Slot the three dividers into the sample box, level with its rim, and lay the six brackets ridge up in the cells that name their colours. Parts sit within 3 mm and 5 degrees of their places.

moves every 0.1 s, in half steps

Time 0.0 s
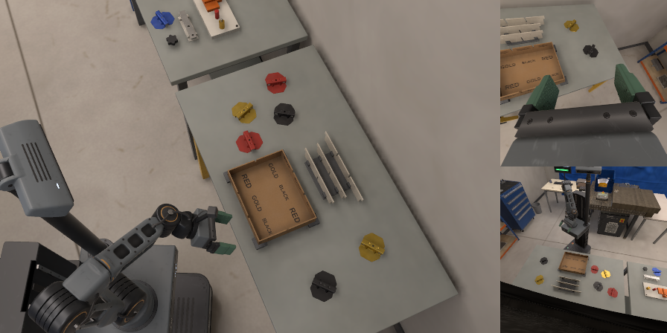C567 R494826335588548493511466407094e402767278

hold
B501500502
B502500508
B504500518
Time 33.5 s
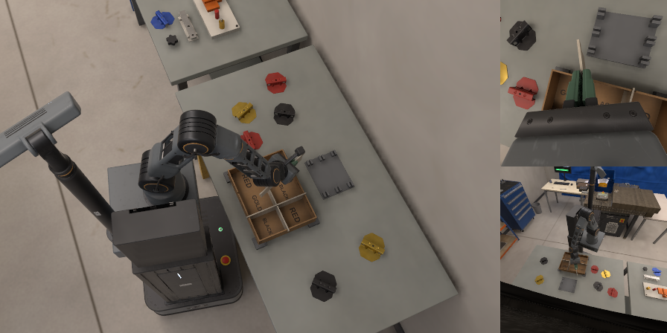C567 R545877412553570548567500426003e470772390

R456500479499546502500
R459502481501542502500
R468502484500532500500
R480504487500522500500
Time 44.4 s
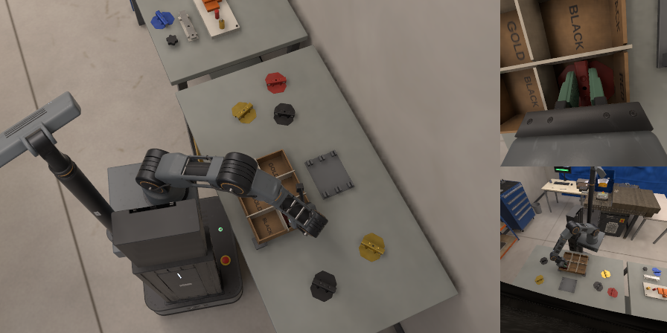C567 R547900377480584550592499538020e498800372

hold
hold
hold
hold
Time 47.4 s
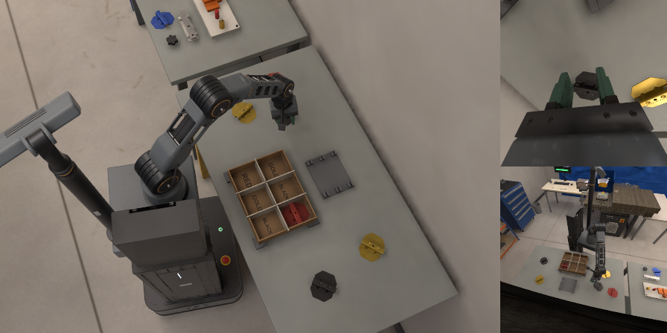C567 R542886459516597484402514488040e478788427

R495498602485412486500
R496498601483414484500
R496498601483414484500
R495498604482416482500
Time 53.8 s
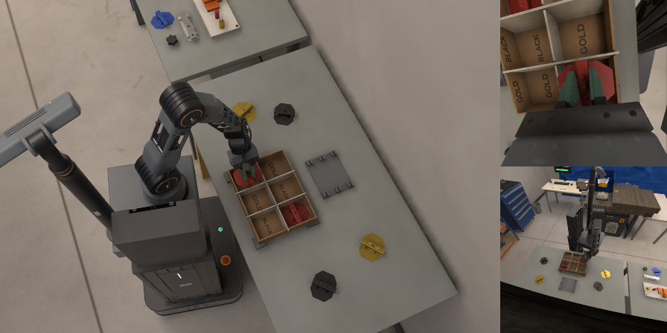C567 R507886404522582447408500462020e461771409

R496526499
R498536501
R498544501
R501544502
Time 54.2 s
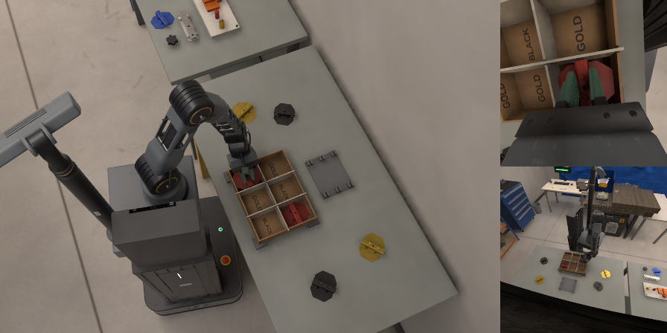C567 R506895404522582447407500462020e467774412

R501538502
R500528500
R500518500
R500510500500500500512
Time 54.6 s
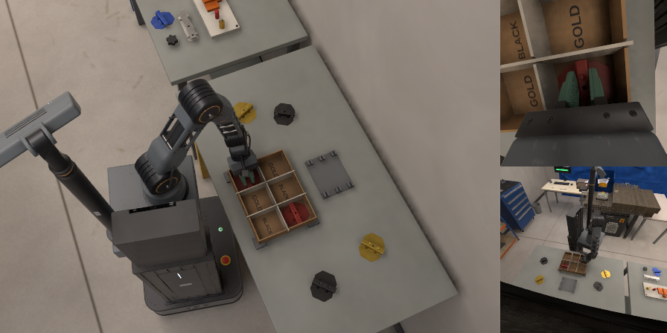C567 R506900404522582447408500462020e472778416

R500504500
hold
hold
hold
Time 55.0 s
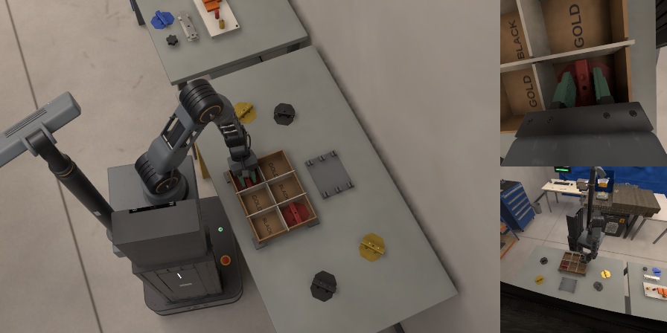C567 R506900404522582447408500462032e473779416

hold
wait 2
R500494500
R500484500
R500462500
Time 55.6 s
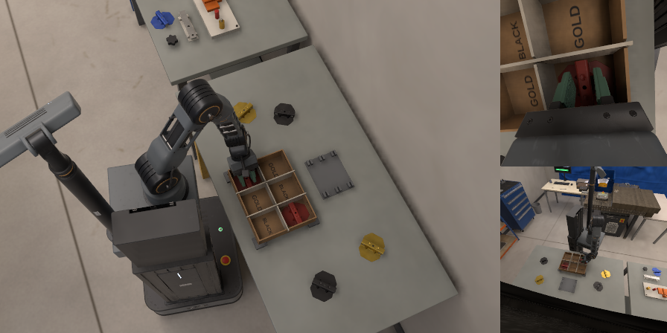C567 R506899404522582447407500462032e472778416

R501442504
R506438515500494500500
R518448532500488500500
R534470559500476500500
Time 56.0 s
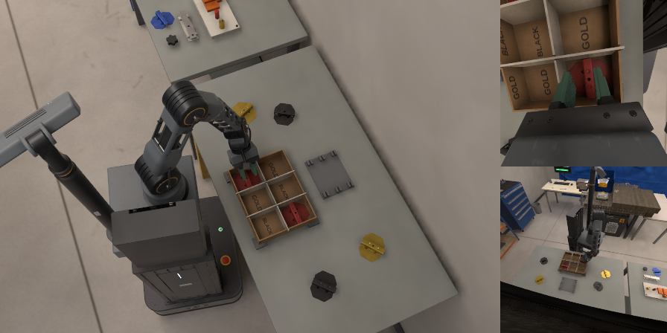C567 R508887407524582449409501458032e462772410

R548486586500466500508
R558496606498458501500
R563500615500454500500
R565500621500452500500
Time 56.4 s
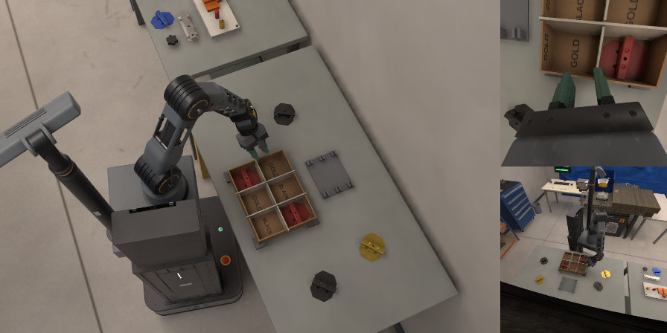C567 R519886428538582457425500434038e464775418

R565500621500452500500
R566500624500452500500
R565502623502452499500
R565504621502452499500
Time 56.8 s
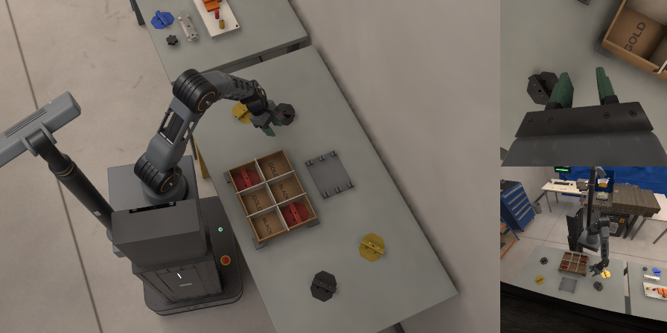C567 R533886453549582472451499413040e469781427

R562512617500452500500
R553526603499458498500
R543538581501468498500
R527530550502480499500
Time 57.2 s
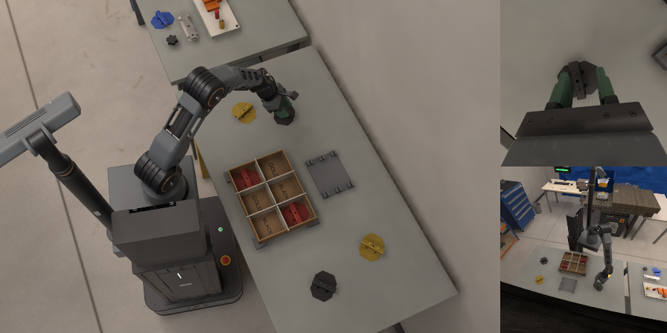C567 R544891474556582487478499402040e474791435

R514516525502490499500
R504506507502496499500
hold
R502500499
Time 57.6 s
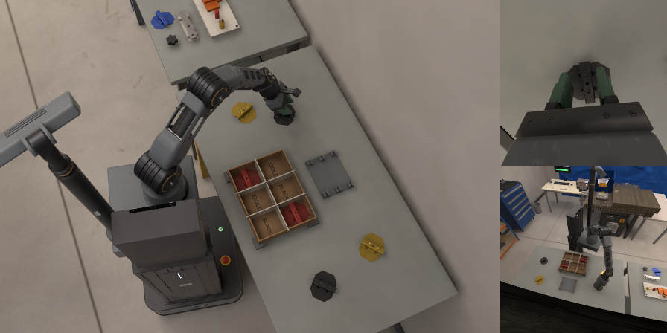C567 R546893477556582490483500402040e476794437

hold
R500500500
R499508498
R499514498500498500500
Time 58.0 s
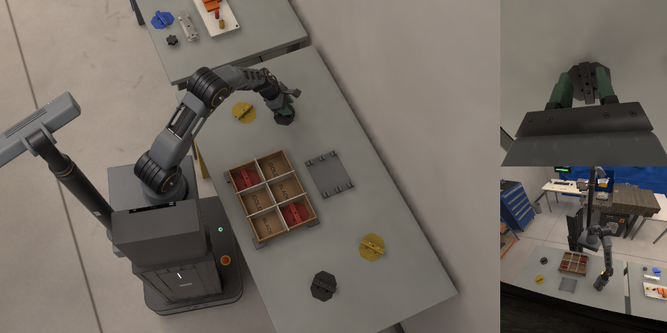C567 R546894477557582490483500402040e476794437

R499522498
R499528498
R499530498
R500524500500500500490
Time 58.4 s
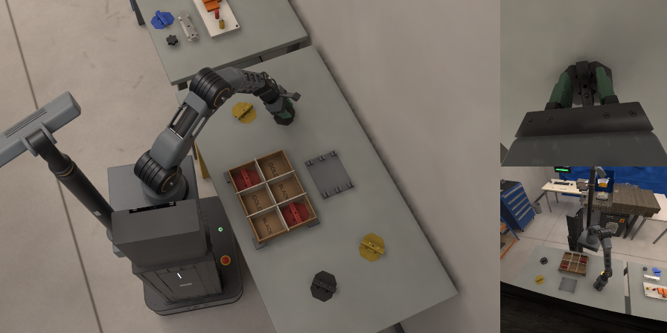C567 R546899477557582490483500401040e477797438

R498516501
R498510501
hold
hold
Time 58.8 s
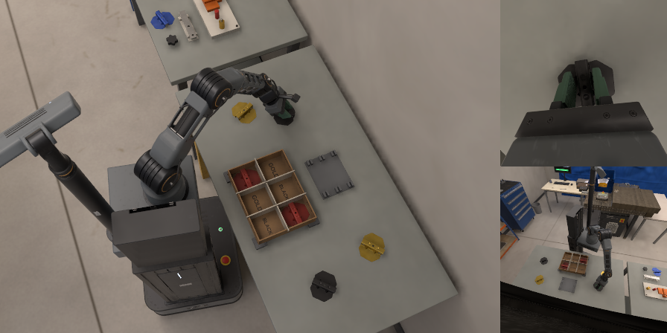C567 R546901477557582490483500401030e478798439

R500500500500500500470
hold
hold
hold
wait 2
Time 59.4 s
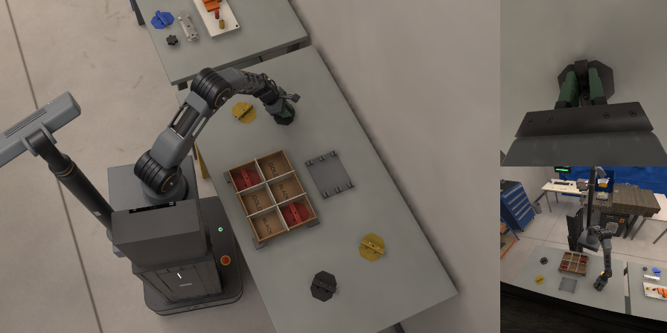C567 R546901477557582490483500401020e478798439

R500492500
R499482498
R500458492500502500500
R500438479500508500500
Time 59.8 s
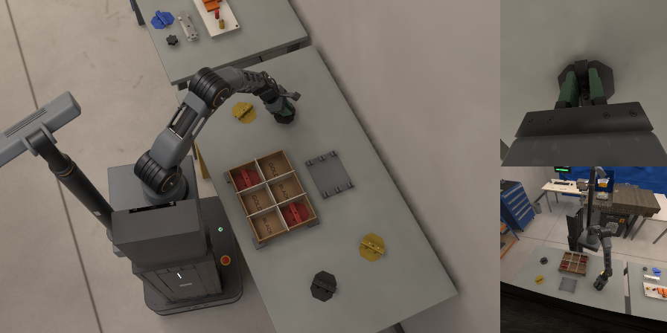C567 R546895476557582490482500402020e477795438

R498428451500518500500
R495436420500528500500
R496458393500536500500
R495480376500542500500
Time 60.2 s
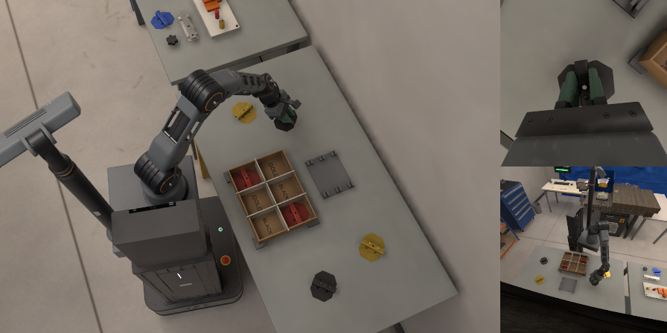C567 R545884458553582479462501407020e473785429

R494494368498546501500
R493498369498546501500
R492500367500546500500
R493500369500546500500
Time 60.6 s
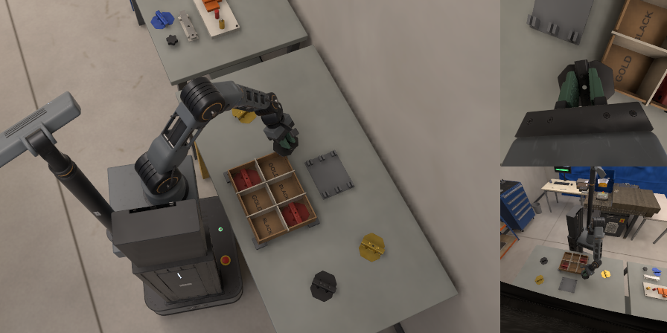C567 R543884434545582465438501422020e474780419

R492500367498546501500
R490500367498546501500
R489500372498544501500
R491500384499542498500
